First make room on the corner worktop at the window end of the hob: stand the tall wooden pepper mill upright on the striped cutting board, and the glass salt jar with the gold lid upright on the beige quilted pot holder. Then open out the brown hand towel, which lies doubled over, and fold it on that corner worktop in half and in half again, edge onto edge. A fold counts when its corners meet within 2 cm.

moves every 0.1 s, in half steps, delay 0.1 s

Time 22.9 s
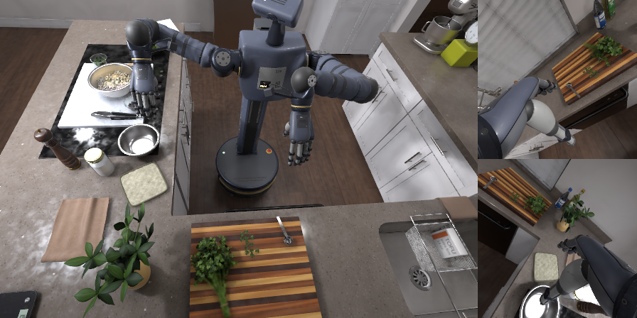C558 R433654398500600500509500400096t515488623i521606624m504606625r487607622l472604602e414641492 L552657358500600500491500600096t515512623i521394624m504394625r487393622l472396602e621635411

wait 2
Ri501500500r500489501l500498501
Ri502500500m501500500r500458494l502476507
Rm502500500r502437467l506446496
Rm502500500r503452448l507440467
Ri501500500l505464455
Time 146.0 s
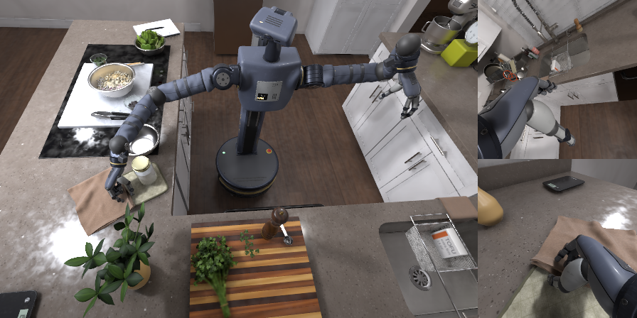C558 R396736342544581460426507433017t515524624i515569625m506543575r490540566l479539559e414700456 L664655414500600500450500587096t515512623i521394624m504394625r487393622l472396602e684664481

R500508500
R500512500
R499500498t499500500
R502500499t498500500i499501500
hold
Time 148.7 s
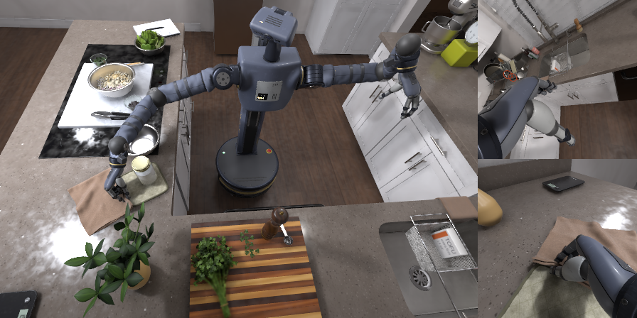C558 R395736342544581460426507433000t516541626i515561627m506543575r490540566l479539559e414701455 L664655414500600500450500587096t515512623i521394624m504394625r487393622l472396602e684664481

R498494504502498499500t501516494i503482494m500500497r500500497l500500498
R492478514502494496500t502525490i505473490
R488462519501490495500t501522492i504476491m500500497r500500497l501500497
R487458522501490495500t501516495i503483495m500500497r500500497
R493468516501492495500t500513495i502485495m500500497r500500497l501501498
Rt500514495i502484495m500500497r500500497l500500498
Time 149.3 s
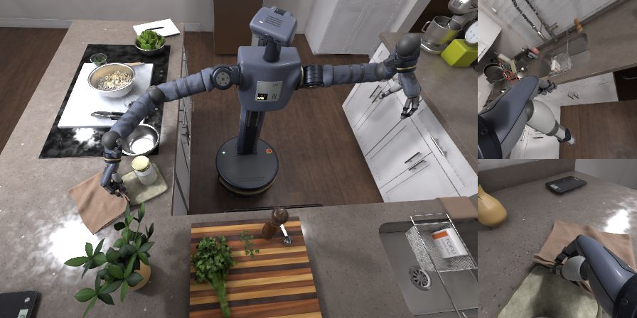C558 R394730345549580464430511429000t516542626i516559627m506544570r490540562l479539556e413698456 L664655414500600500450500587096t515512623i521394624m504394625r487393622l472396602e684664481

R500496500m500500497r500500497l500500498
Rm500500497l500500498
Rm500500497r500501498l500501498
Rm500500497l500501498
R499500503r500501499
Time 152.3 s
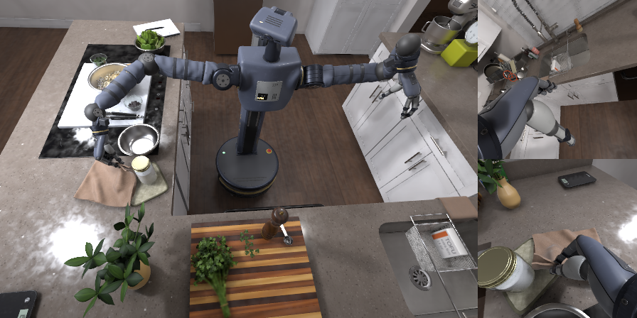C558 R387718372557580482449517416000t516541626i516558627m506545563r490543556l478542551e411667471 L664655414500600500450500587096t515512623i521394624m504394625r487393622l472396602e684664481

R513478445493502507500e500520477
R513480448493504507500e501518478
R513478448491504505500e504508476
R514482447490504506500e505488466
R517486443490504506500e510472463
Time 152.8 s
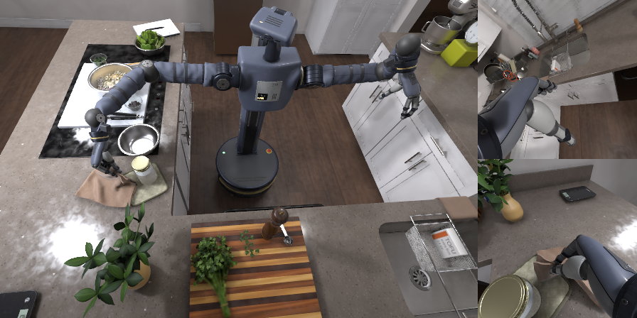C558 R390712358552581475446509416000t516541626i516558627m506545563r490543556l478542551e411671464 L664655414500600500450500587096t515512623i521394624m504394625r487393622l472396602e684664481

R520488441491504505500t500519494i503481494e515470463
R522492440491506505500t501521493i504479493
R517496455493504504500t501524491i504477491
R508498479t501526490i504475490
R500498496t499524491i501477491
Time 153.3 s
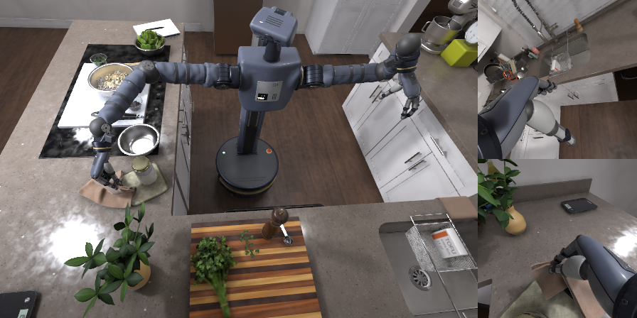C558 R395711344547582468443501418000t518541626i519557627m506545563r490543556l478542551e414664454 L664656414500600500450500587096t515512623i521394624m504394625r487393622l472396602e684664481

Rt498517495i500484495m500500499
R498500501498500501500
hold
Ri503484495
hold
hold
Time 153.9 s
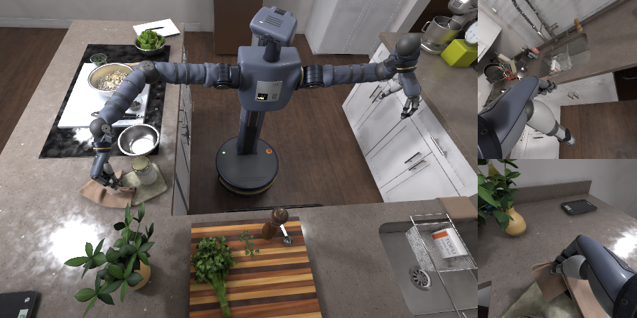C558 R394710344547582467443500418000t516540626i517557627m506545562r490543556l478542551e414664454 L664655414500600500450500587096t515512623i521394624m504394625r487393622l472396602e684664481

hold
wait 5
R496514486501498502500
R492530472503496505500
R491542466506494506500
R490544469503494505500
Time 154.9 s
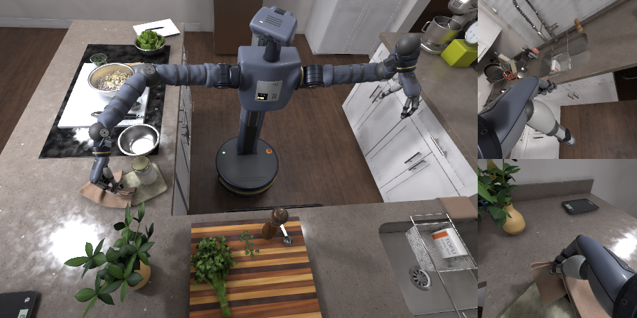C558 R393715340546583469445500417000t516540626i517557627m506545562r490543556l478542551e416665449 L664655414500600500450500587096t515512623i521394624m504394625r487393622l472396602e684664481

R490546480503494505500
R490546492503494505500t500519494i502483494
R491542501501496506500t500518495i502484495
R493540507500496504500
R496524505501498502500
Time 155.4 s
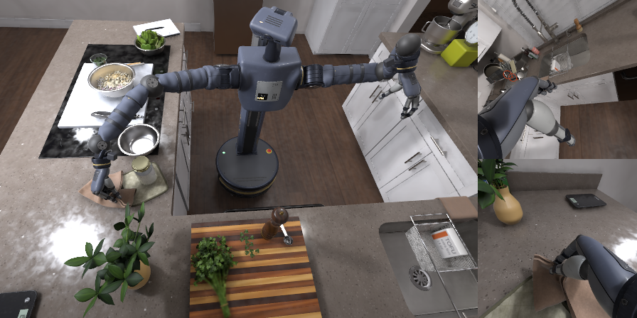C558 R391728337543586474450500414000t516540626i516557627m506545562r490543556l478542551e419671439 L664655414500600500450500587096t515512623i521394624m504394625r487393622l472396602e684664481

hold
R500500500
hold
R499498503
R498486513502498496500
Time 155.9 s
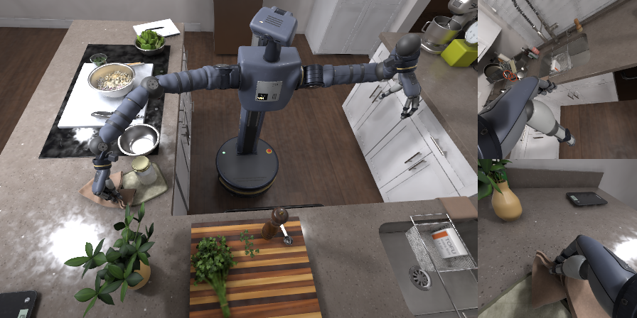C558 R390729337543586475450500414000t516540626i517557627m506545562r490543556l478542551e419672438 L664655414500600500450500587096t515512623i521394624m504394625r487393622l472396602e684664481

R498470524503496493500
R499460536505494492500
R498460543508492490500
R497468549508492490500t500520494i502483494
R496478551508492490500t500522493i503481493m500500501
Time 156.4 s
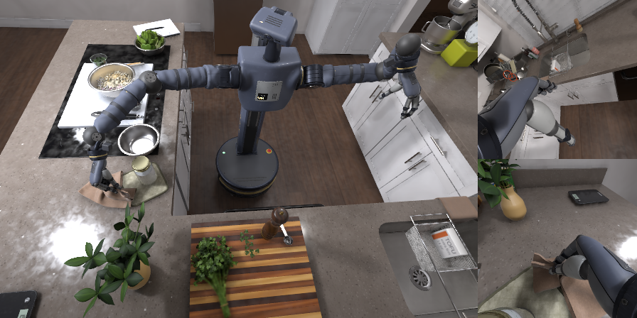C558 R390720347551584482455508411000t516540626i516556627m506545562r490543556l478542551e416669446 L664655414500600500450500587096t515512623i521394624m504394625r487393622l472396602e684664481

R495492557508492490500t500519494i503483494
R496498559506492491500t500521493i502480493
R497502553507494493500t499524492i501478492
R497502544506494494500t500521493i503481493
R500502526t500520494i503484495m500500499
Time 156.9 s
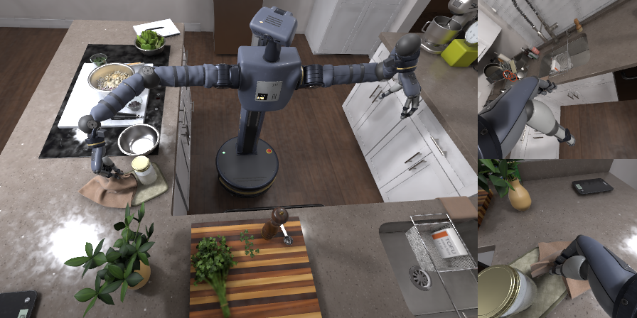C558 R389719362557581490461516410000t516539627i516555626m506545563r490543556l478542551e412672456 L664655414500600500450500587096t515512623i521394624m504394625r487393622l472396602e684664481

Rt500519494i502486495
hold
hold
R501498497
R499494479499502503500
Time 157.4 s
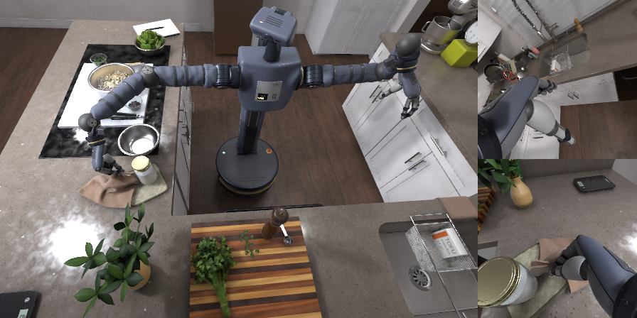C558 R389719363558581491461517409000t516538627i516554626m506545562r490543556l478542551e412673456 L664655414500600500450500587096t515512623i521394624m504394625r487393622l472396602e684664481

R501492460494504506500
R503496444494504509500
R502502442492504510500t500521493i503485495
R502510445492506510500t500520494i502487496
R501518452492506510500t500522493i502484494m500500501
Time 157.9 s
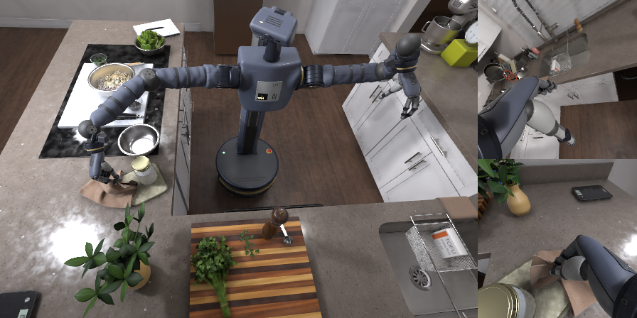C558 R389719349552584484457509410000t517538627i517555626m506545562r490543556l478542551e416669446 L664656414500600500450500587096t515512623i521394624m504394625r487393622l472396602e684664481

R500524458492506510500i502485495
R501530464494504509500t500519494i503485495
R501532471494504506500
R500532477496504505500
R500520488
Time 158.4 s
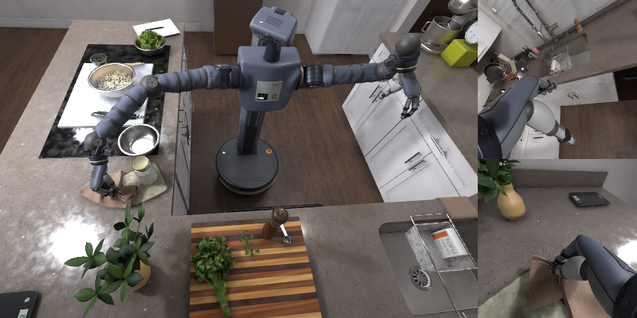C558 R389726340546586478454502411000t517539626i517556627m506545563r490543556l478542551e418671440 L664656414500600500450500587096t515512623i521394624m504394625r487393622l472396602e684664481

R500506496498500501500
hold
R501500502
hold
hold
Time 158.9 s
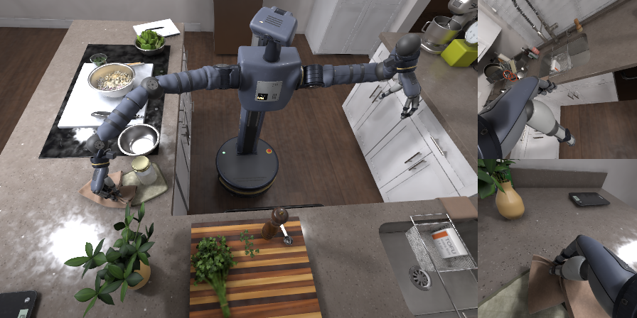C558 R390728339545586477453501412000t517539626i517556627m506545563r490543556l478542551e419672439 L664655414500600500450500587096t515512623i521394624m504394625r487393622l472396602e684664481

hold
R500506496
R500510493i501485495e509498485
Rt499510497i500491497m500499502r500499502l500499501
Rt498496499i499503499m500500506r500499504l501499503
R500500500t499486498i499511498m500499508r500497507l501497506
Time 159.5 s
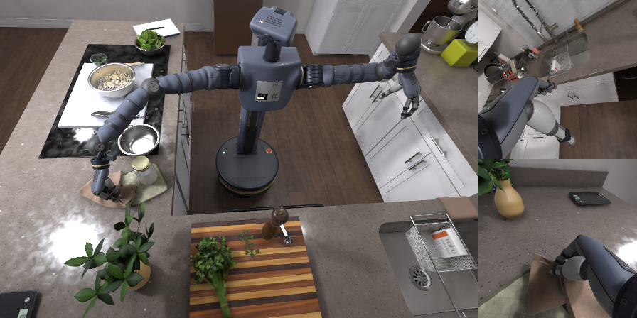C558 R389729338545587477453501411000t516539626i516557627m506545564r490543556l478542551e420672437 L664655414500600500450500587096t515512623i521394624m504394625r487393622l472396602e684664481

Rt499485498i499513498m500499505r500498507l501498507
Rt499487498m500500502r500499505
R500500500t500495499i500504500m500500502l500500502
Rt500499500r500500502l500500501
Rm500500502r500500501
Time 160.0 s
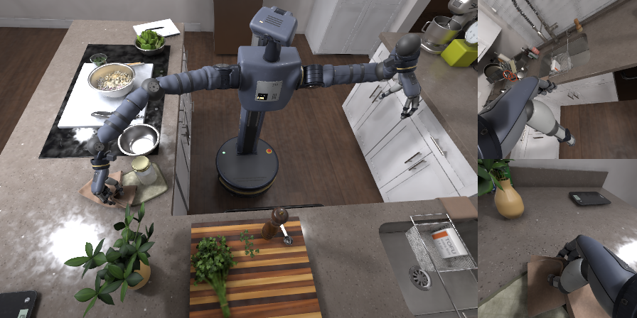C558 R389730338545586477453501411018t515524624i515570625m506544571r490540565l479539559e420672436 L664655414500600500450500587096t515512623i521394624m504394625r487393622l472396602e684664481

Rm500500502
hold
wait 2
R494498490493508504500
R490494480486514508500
R492482479486516511500e490492522
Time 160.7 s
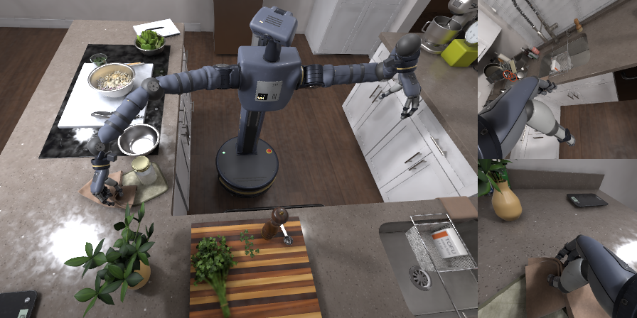C558 R388729337542586473450497413018t515524624i515570625m506543574r490540566l479539560e420672437 L664655414500600500450500587096t515512623i521394624m504394625r487393622l472396602e684664481

R493466485489516509500
R496444498497514507500
R497434514508512505500e498456524
R491444543519512505500e498450534
R483466571528514504500
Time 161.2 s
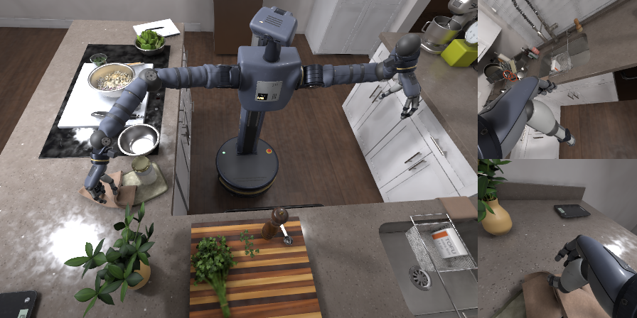C558 R387717336532588466440491421017t515524624i515570625m506543574r490540566l479539560e418665443 L664656414500600500450500587096t515512623i521394624m504394625r487393622l472396602e684664481

R476486587533516504500
R473504594535514504500
R475520590533512504500
R477528582530510503500e501476525
R482528567525506503500e504478514
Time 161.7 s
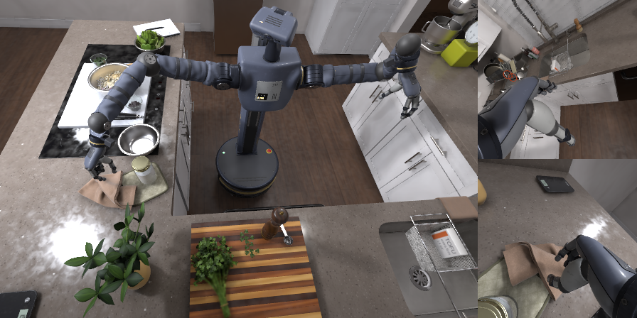C558 R380717360526596488430510429017t515524624i515570625m506543574r490540566l479539560e417655454 L664655414500600500450500587096t515512623i521394624m504394625r487393622l472396602e684664481

R489522551520504502500
R494514529
hold
R500500500503500501500
R502500499
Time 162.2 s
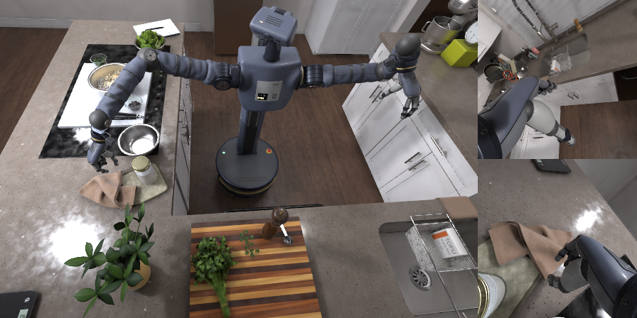C558 R378721369524597498428517433017t515524624i515570625m506543574r490540566l479539560e417652457 L664655414500600500450500587096t515512623i521394624m504394625r487393622l472396602e684664481

hold
hold
hold
R498506501496490500500
R499514503490478504500
R498522504485468507500
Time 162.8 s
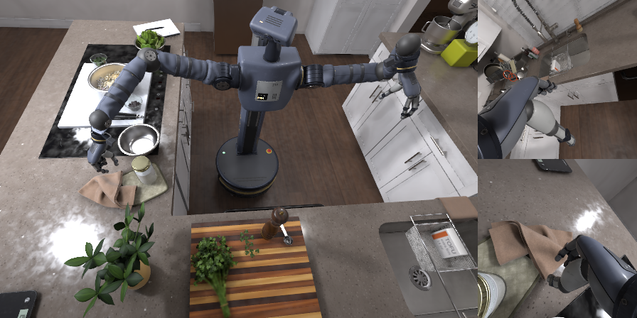C558 R378721369524597498430516431017t515524624i515570625m506543574r490540566l479539560e417653458 L664656414500600500450500587096t515512623i521394624m504394625r487393622l472396602e684664481

R498524504481460507500
R499530505480454505500
R500532504478450506500
R499532503479452508500
R499528503482456509500
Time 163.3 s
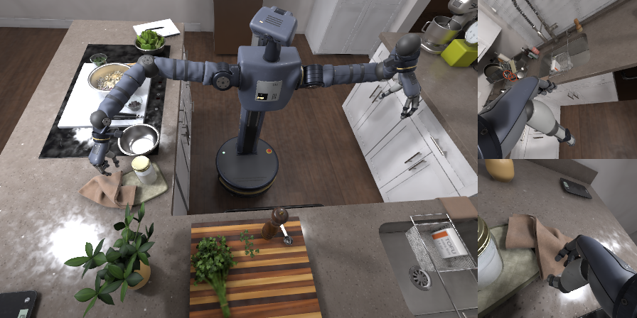C558 R377728370520597490460499408017t515524624i515570625m506543574r490540566l479539560e411669468 L664655414500600500450500587096t515512623i521394624m504394625r487393622l472396602e684664481

R499522503485464507500
R500516500489474505500
R500508500492486502500
hold
hold
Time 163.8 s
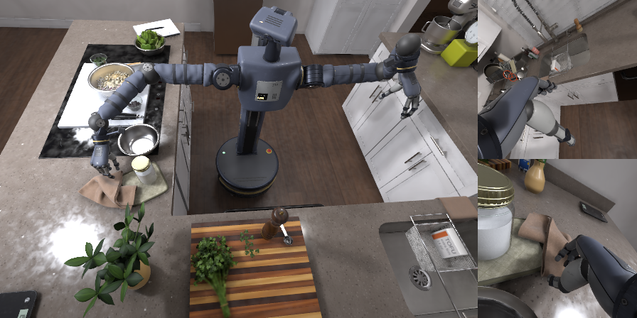C558 R377734370519597483488486402017t515524624i515570625m506543574r490540566l479539560e410677467 L664655414500600500450500587096t515512623i521394624m504394625r487393622l472396602e684664481

hold
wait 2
R498502501
R499506503
R500508504
R500508504
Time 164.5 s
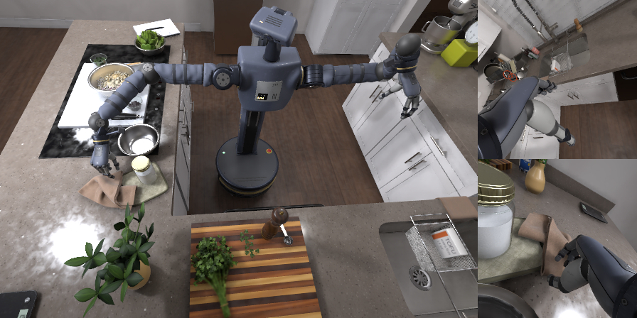C558 R377734370519597483488485402017t515524624i515570625m506543574r490540566l479539560e410676468 L664655414500600500450500587096t515512623i521394624m504394625r487393622l472396602e684664481

R499508503
R500508500
R500508500
R500508500
R500508500
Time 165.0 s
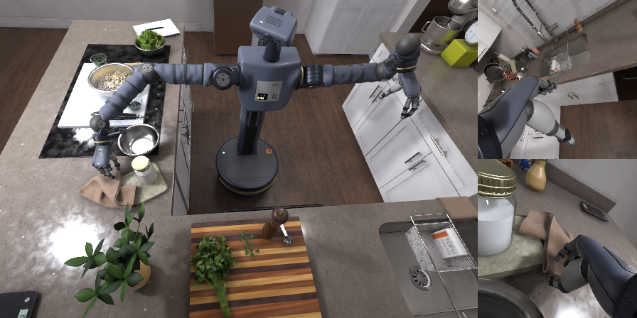C558 R377736371519597483488485402017t515524624i515570625m506543574r490540566l479539560e410677468 L664655414500600500450500587096t515512623i521394624m504394625r487393622l472396602e684664481

R500508500
R500508500
R500510500
R500514500
R499502498i500499500
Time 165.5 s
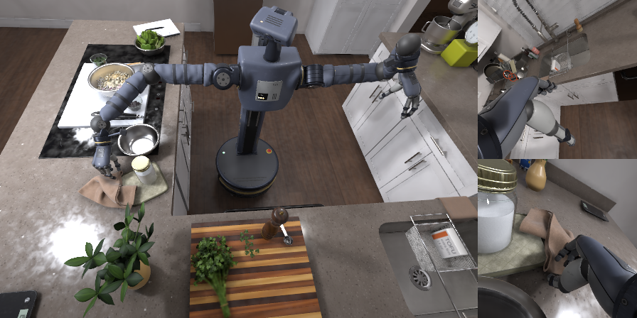C558 R377737371519597483488485402017t515525624i515570625m506543574r490540566l479539560e410677467 L664655414500600500450500587096t515512623i521394624m504394625r487393622l472396602e684664481

hold
Rt500499501
hold
Ri499499501
R500502500
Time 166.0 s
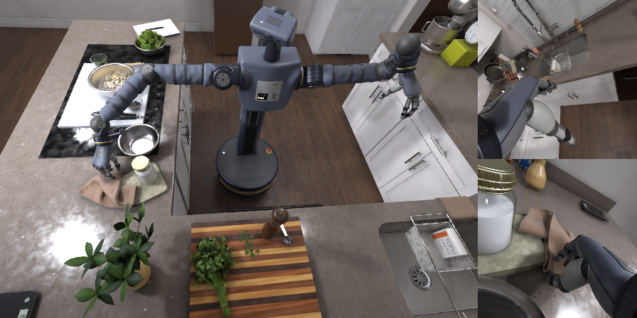C558 R377737371519597483488486402017t515525625i515569625m506543574r490540566l479539560e410677467 L664656414500600500450500587096t515512623i521394624m504394625r487393622l472396602e684664481

hold
R500502500i500500499
R500500500t500506499i501491499
Rt500506500i501493500
hold
Rt500504500i501494500
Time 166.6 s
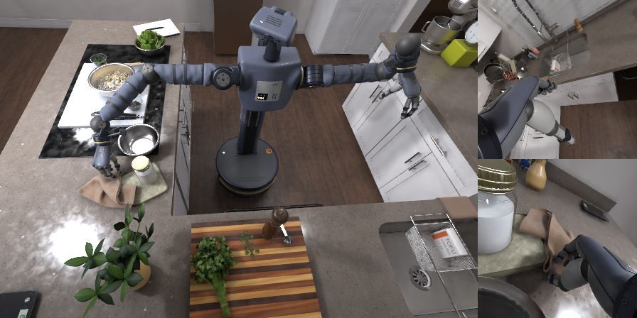C558 R377737371519597483488486402009t515530625i515563626m506544574r490540566l479539560e410677467 L664655414500600500450500587096t515512623i521394624m504394625r487393622l472396602e684664481

Rt500505500i501493500
Rt500505500i501493500
Rt500505500i501492499
Rt500506500i501492499
Rt500506499i501492498
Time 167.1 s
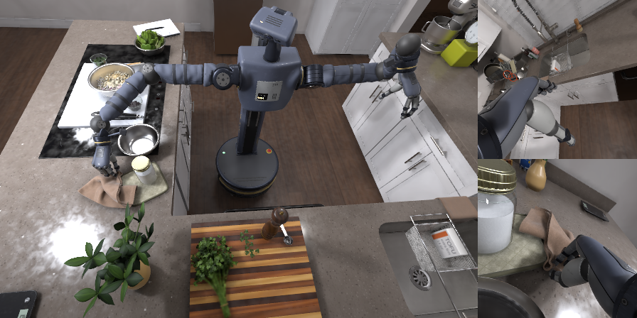C558 R377737371519597483488485402000t515535625i516556626m506544574r490540566l479539560e410677467 L664655414500600500450500587096t515512623i521394624m504394625r487393622l472396602e684664481

Rt500507499i501492498
Rt500507499i500496499
Rt501512496i502489496m500500499r500500499l500500499
Rt502520493i504480492m500500497r500500497l500500498
Rt503526489i505473488l501500497
